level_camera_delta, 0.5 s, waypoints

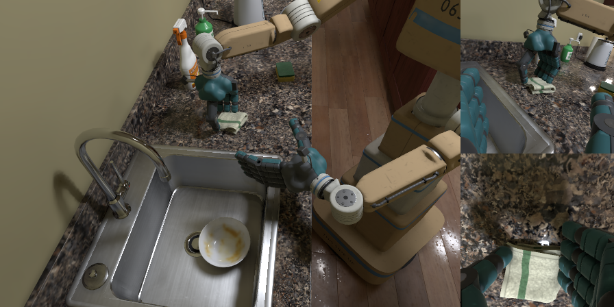R -98 749 807, 3 100 0, 25 0 97, 71, tips 0 -51 181, 43 45 183, 14 45 183, -14 45 183, -43 45 183. L 65 659 569, -57 11 81, 78 -23 58, 156, tips 0 97 180, 43 -93 183, 14 -93 183, -14 -93 183, -43 -93 183. Camera 1650, -6 77 64, 100 8 0

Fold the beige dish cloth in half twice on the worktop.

R502485504499502501503t500500500i500502500m500502500r500504500l500504500 L499501500
